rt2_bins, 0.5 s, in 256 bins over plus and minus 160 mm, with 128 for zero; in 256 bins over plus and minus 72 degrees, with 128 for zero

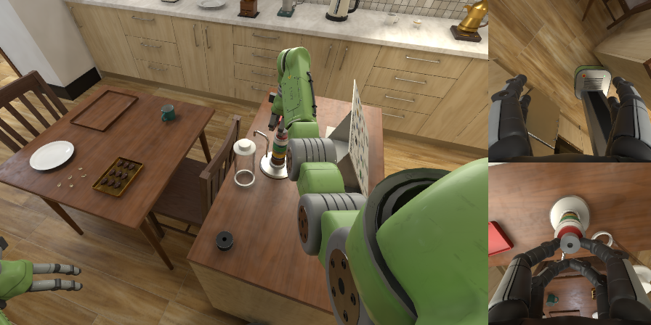R 624 -457 205, 6 4 -100, -60 80 0, 24, tips 19 -19 147, 18 21 147, -18 6 143, -18 -7 143. L 416 306 202, 0 0 -100, 0 -100 0, 126, tips 18 74 147, 18 -74 147, -18 -74 147, -18 74 147. Base. Head -28 50. Camera 103 -38 797, 57 -30 -77, -47 -88 0

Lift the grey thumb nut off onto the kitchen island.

0 115 133 129 128 128 227 235 128 128 128 128 128 128 128 128 128 128 128 128 128 128 128 128 128 128 0 128 128 128 128 128 128 128 128 128 128 128 128 128 128 128 128 128
